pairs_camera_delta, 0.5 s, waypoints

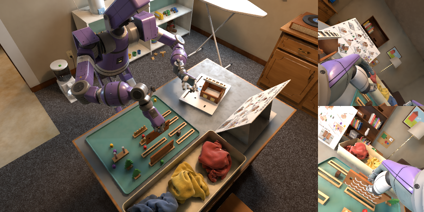R -5 113 1006, 1 65 76, 69 55 -48, 2, tips 16 38 124, 23 55 126, 7 55 125, -10 42 56. L 169 -100 1169, -30 72 -62, -95 -22 20, 26, tips 15 -26 124, 23 -67 125, 6 -67 125, -10 -40 66. Base. Camera 1816, -1 -65 -76

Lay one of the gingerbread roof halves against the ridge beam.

R: position x=+89 y=-95 z=+31 rotation rx=-0.1 ry=-12.5 rz=-15.0 grip=-2 thumb thumb_x=+2 thumb_y=+17 thumb_z=-7 index index_x=-1 index_y=-8 index_z=-3 middle middle_x=-1 middle_y=-9 middle_z=-5 ring ring_x=+0 ring_y=+0 ring_z=+0 | L: position x=+0 y=+0 z=+0 thumb thumb_x=+1 thumb_y=+0 thumb_z=+0 index index_x=+0 index_y=+0 index_z=+0 middle middle_x=+0 middle_y=+0 middle_z=+0 ring ring_x=+0 ring_y=+0 ring_z=+0 | base forward=+0 left=+0 turn_left=+0.0
